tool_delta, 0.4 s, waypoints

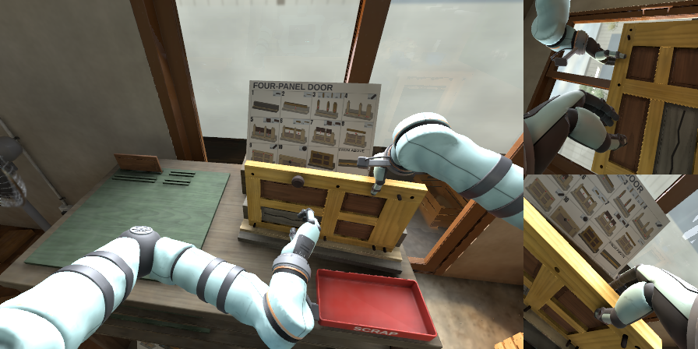R 260 366 407, 0 100 0, 25 0 97, 17, tips 13 22 104, 19 52 106, 5 52 105. L 76 408 328, -9 51 86, -58 67 -46, 23, tips 12 -21 105, 20 -57 106, 6 -57 106. Base. Head 14 36. Camera 1459, -1 63 78, 100 1 0

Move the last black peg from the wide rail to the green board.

R500500500500500500486t501518494i500491497m500492497 L592427462538490526501t500499500i500499500m500501500 B500499500
